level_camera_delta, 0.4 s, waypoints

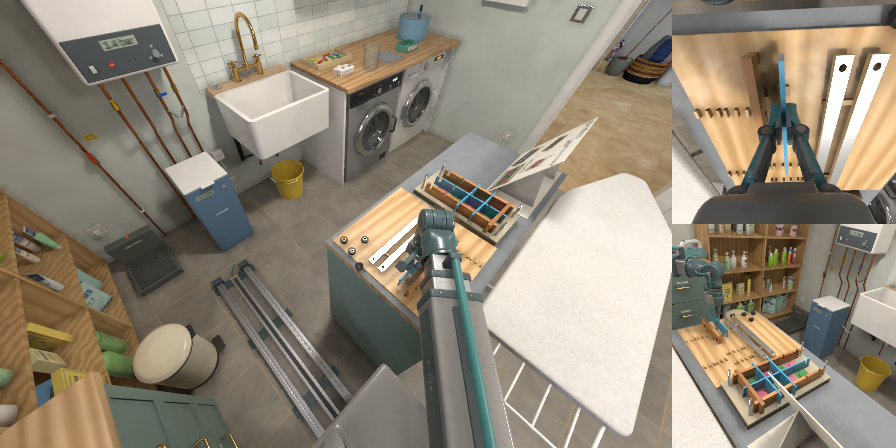R 242 699 368, 0 100 -1, -68 0 73, 4. Base. Camera 1613, 0 79 62, 100 0 0

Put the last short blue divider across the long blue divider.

R500464500500500500496
